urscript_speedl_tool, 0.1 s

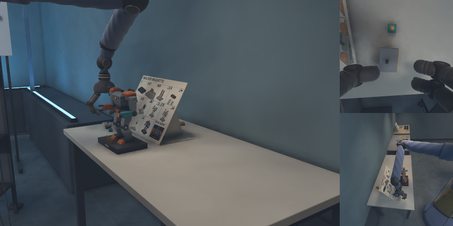R -341 357 1623, -5 100 -3, -89 -5 -45, 49, tips 0 -37 160, 15 35 161, -15 35 161. Base. Camera 437, 0 21 98, 100 0 0

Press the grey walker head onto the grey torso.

speedl(in_tool([-0.007, -0.040, 0.059, 0.00, 0.01, 0.05]), a=5)
rq_move(173)
set_thumb([0.000, 0.000, 0.000])
set_index([0.000, 0.000, 0.000])
set_middle([0.000, 0.000, 0.000])
set_base([0.000, 0.000, 0.00])
